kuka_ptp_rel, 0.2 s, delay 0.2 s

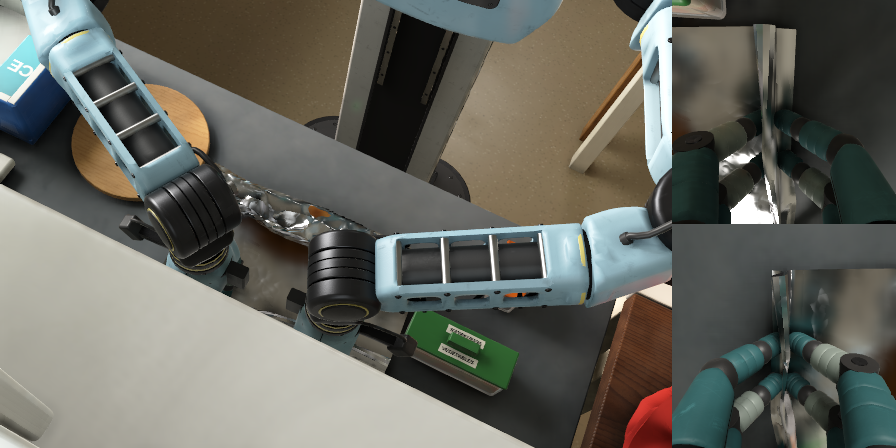R joints 69 24 -82 88 -109 89 60, 481 -68 16, 0 0 -100, -100 -4 0, 0, tips 19 -5 132, 19 10 132, -19 7 132, -19 -7 132. L joints 86 27 -104 91 -94 74 68, 475 82 14, 0 0 -100, 100 4 0, 0, tips 18 0 130, 19 -15 130, -19 -14 130, -19 1 130. Torso joints 656. Base. Camera 721 120 834, -43 -10 -90, -42 90 11

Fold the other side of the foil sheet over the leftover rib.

R: PTP_REL {A1 0.42, A2 0.35, A3 0.32, A4 0.87, A5 0.38, A6 0.66, A7 0.39}
L: PTP_REL {A1 0.69, A2 0.40, A3 0.36, A4 0.98, A5 0.38, A6 0.67, A7 0.42}
